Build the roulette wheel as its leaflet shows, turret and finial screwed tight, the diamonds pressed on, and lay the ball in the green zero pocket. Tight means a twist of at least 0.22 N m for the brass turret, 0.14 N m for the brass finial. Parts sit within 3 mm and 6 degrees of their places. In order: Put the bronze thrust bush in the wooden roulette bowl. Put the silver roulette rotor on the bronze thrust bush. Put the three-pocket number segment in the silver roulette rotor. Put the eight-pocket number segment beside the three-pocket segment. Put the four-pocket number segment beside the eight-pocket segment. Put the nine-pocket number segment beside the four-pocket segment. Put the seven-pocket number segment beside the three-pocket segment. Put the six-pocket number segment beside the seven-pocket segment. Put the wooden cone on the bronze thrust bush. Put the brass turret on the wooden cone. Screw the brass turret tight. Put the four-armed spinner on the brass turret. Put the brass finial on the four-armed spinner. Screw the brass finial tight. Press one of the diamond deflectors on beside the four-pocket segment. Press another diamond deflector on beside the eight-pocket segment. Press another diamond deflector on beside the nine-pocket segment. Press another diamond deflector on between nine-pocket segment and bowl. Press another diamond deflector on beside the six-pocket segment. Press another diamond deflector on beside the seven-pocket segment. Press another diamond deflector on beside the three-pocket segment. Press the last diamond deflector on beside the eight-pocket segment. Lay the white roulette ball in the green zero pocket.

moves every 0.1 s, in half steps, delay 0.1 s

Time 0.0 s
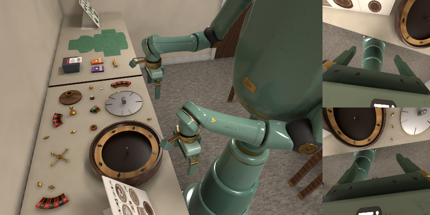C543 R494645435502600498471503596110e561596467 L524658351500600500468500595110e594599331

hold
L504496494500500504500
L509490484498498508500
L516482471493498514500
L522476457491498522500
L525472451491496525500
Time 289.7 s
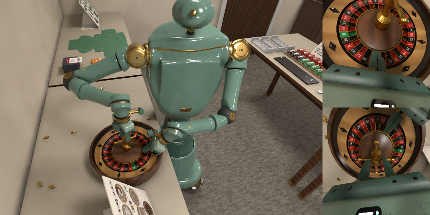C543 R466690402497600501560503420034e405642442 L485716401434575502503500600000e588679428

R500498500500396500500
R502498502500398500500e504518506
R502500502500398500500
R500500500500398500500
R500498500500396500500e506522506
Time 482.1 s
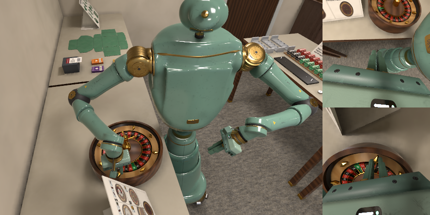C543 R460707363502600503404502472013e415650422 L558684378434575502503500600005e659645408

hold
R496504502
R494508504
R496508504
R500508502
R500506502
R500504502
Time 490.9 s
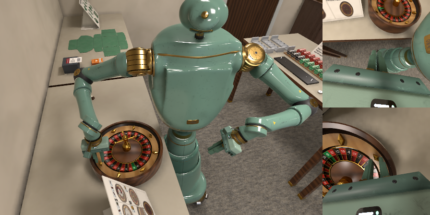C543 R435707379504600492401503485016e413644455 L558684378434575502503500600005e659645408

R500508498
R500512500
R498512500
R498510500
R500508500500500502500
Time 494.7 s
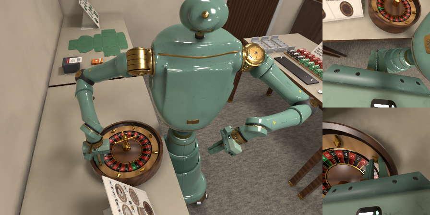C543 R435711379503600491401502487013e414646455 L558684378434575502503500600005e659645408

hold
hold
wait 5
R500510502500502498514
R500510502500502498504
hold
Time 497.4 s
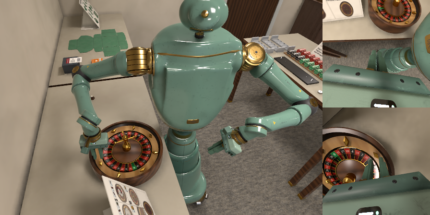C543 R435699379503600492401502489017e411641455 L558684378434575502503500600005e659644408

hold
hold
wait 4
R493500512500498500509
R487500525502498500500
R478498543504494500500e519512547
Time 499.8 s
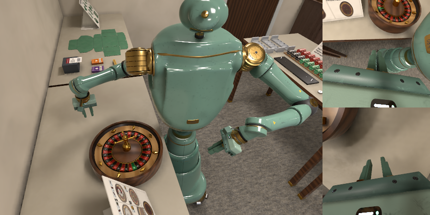C543 R407702449499599510405502469026e460656496 L558684378434575502503500600005e659645408

R477508595508496502500e536502508
R477510595506496502500
R478512597506496502500
R478512597506496504500e524502503
R477510595506496504500
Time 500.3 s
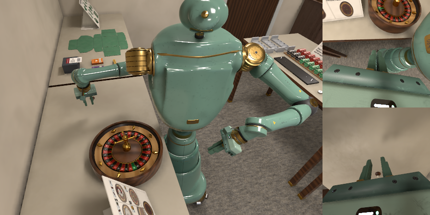C543 R401705475497599515406503466026e469656499 L558684378434575502503500600005e659645408

R477510595506496502500e510500501
R479510591506496502500
R481512581506496504500
R484514569
R485516557e492504498
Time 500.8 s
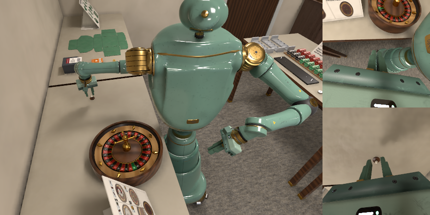C543 R396708499495598520407502462026e471655499 L558684378434575502503500600005e659645408

R487518545
R490520533
R493514522
R495510514
R498506506
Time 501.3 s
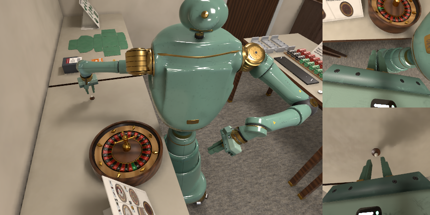C543 R394712509494598520407502462026e469656499 L558684378434575502503500600005e659645408

R500502502500500500500
hold
hold
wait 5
R498508500
R498516502
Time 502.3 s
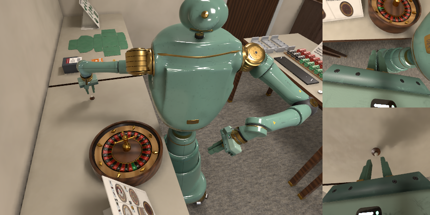C543 R393713510494598520407502462026e469656499 L558684378434575502503500600005e659645408

R498522502
R498524502
R498522500
R498520500
R500516500
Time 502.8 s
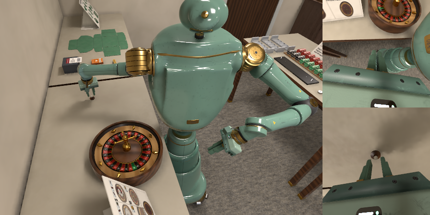C543 R393719510494598520407502462026e468658497 L558684378434575502503500600005e659645408

R500512500
R500508500
R500506500
hold
hold
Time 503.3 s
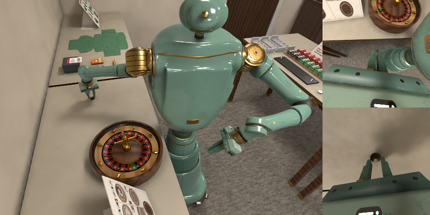C543 R393722510494598520407502462026e467659496 L558684378434575502503500600005e659645408

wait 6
R500500500500498500497
hold
R500498502500500500497
Re500506494
R500500500500500500497
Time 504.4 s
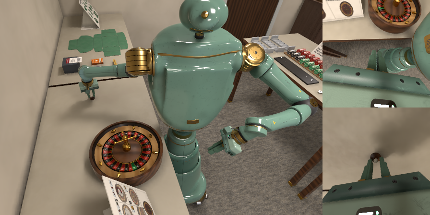C543 R393722510494598520408502462020e467659496 L558684378434575502503500600005e659645408

hold
R500500498500500500497
hold
R500500500500500500497
hold
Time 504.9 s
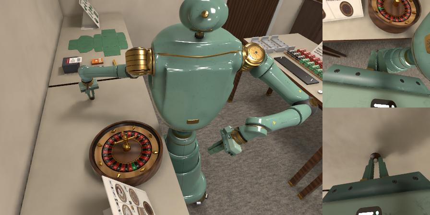C543 R393722510494598520408502462014e467660495 L558684378434575502503500600005e659645408

R500500500500500500497
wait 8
R500498500
R500496500
R500492500
R500490500
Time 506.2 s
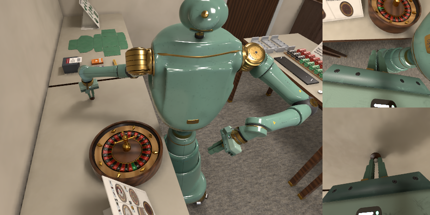C543 R393721510494598520408502462011e468659496 L558684378434575502503500600005e659645408

R500488500
R500488502
hold
hold
hold
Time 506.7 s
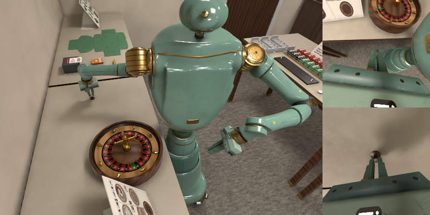C543 R393719510494598520408502462011e468658496 L558684378434575502503500600005e659645408

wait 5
R500486496
R500474492
R503460480
R508454462
R513464441
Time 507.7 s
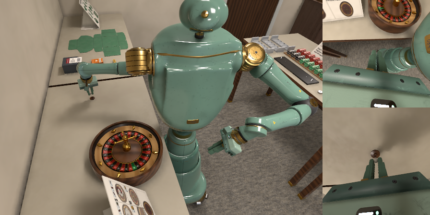C543 R393714508494598520408502462011e469657498 L558684378434575502503500600005e659645408

R520478423e514508497
R523486415
R523488413
R523490415e500508494
R521490415
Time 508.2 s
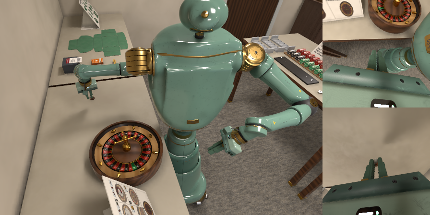C543 R398707488493598520408502462011e472657498 L558684378434575502503500600005e659645408

R521488413
R523488413e482504493
R521488415
R521488415e469502490
R523490415
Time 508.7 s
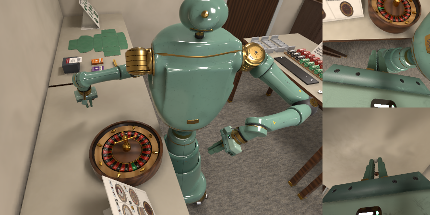C543 R403704468493598520408502462011e469659496 L558684378434575502503500600005e659645408

R525494413
R527496415e455502485
R529496416
R529498416e445498477
R529498418
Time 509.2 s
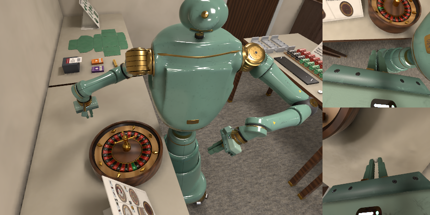C543 R410702442493598520408502462011e457659493 L558684378434575502503500600005e659645408

R527498417500500500500e434494464
R527498417
R529496416
R529496416e427492440
R529498416
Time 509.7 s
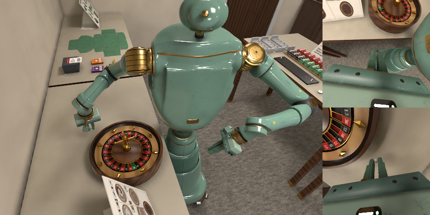C543 R418702420493598521408502462011e438656483 L558684378434575502503500600005e659644408

R531498416
R533496418e442492421
R535496420
R546498425
R556500431e467490416
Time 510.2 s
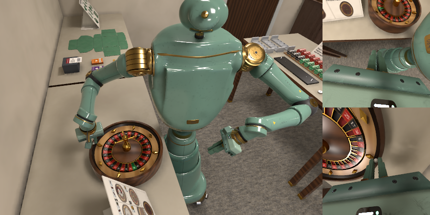C543 R426701398493598521408502462011e421653462 L557684378434575502503500600005e659645408

R562500437
R564500440e485498417
R565502442
R567502444
R573502456e514516427
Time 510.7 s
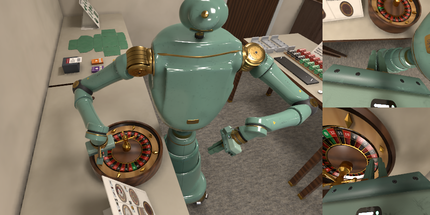C543 R442702381493597521408501462011e414651438 L558684378434575502503500600005e659645408

R582502471
R587506493
R584508509e528530468
R575510514
R563514514
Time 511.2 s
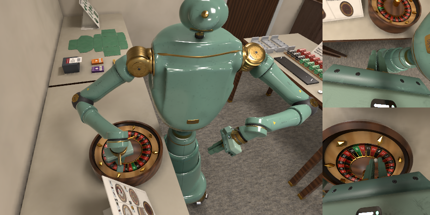C543 R463703375493598521408501462011e419655422 L558684378434575502503500600005e659645408

R545522513
R529528510
R516524507e519528513
R508516506
R504508502
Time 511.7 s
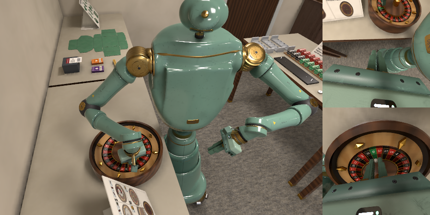C543 R473709378493598520408502462011e425663420 L558684378434575502503500600005e659645408

hold
hold
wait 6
R500504502
R498508504
R498510504
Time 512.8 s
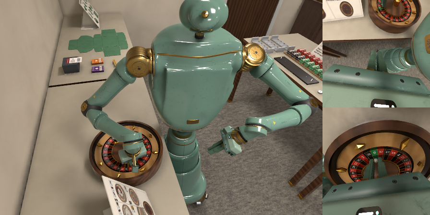C543 R474710378494598520408502462011e426664421 L558684378434575502503500600005e659645408

R500510502
R500510502
R500508502
R500506500
R500504500
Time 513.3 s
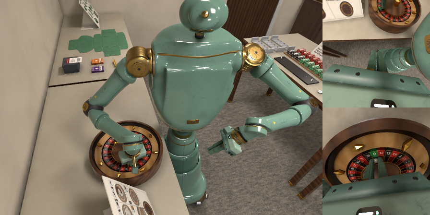C543 R474713379494598520408502462011e427666423 L558684378434575502503500600005e659645408

R500504500
hold
hold
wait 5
R500502500500500500508
hold
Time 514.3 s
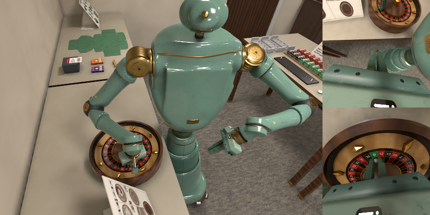C543 R474714379494598520408502462011e427666424 L558684378434575502503500600005e659645408

hold
hold
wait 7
R500498500
R500492500
R500484500
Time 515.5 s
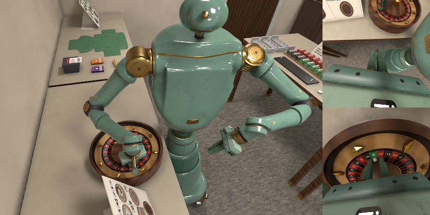C543 R474714379494598520408502462019e427666424 L558684378434575502503500600005e659645408

R500478500
R500470500
R500462498e485478481
R500458496
R500460496
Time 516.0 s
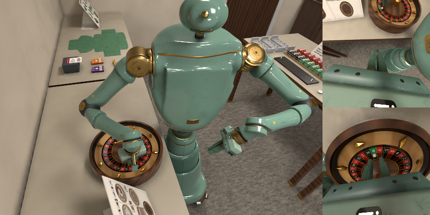C543 R474707378494598520408502462019e424662420 L558684378434575502503500600005e659645408

R500474498
hold
hold
hold
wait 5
R496486498498500500540 L500500500500500500540
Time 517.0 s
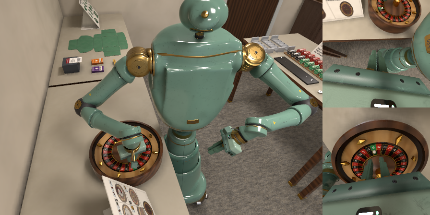C543 R474702378494598520408502462019e422657416 L558684378434575502503500600005e659645408

R490472493496498498540 L500500500500500500540
R483454489494496498537e478470497 L500500502500500500540
R475438487494494496500 L500498502500500500530
R459430484492490496500
R447430483490486495500e463442524
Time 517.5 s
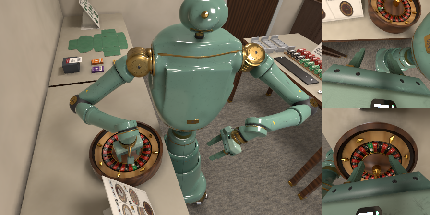C543 R471694376495598517409502460070e417650415 L557684378434575502503500600063e659645408

R441436487490484493500
R435440488492484494500e469452544
R430446490492480496500
R430452492494478498500 L500500500
R432462498496480498500
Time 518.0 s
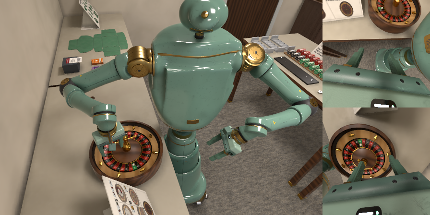C543 R454675372499600507416503445070e408637426 L558684378434575502503500600070e659645408

R436470502496482498500e498498542
R446476503498484500500
R458480502498486500500e495486522
R470488500498490500500
R480492501500494500500
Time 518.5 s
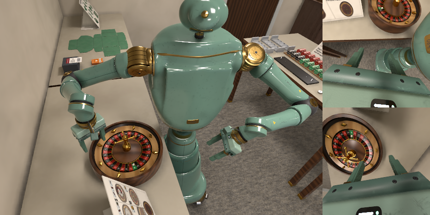C543 R440667372501600504426503433070e407636436 L557684378434575502503500600070e659645408

R490494499
R496498500
hold
hold
hold
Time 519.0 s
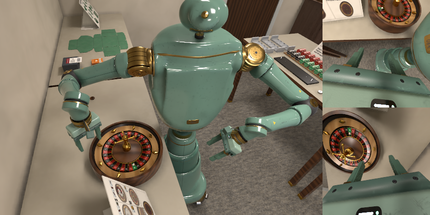C543 R436665372501600503429503430070e407636437 L558684378434575502503500600070e659645408

hold
hold
hold
hold
hold
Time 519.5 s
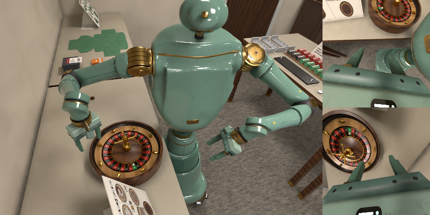C543 R436665372501600503429503430070e407636437 L558684378434575502503500600070e659645408

done
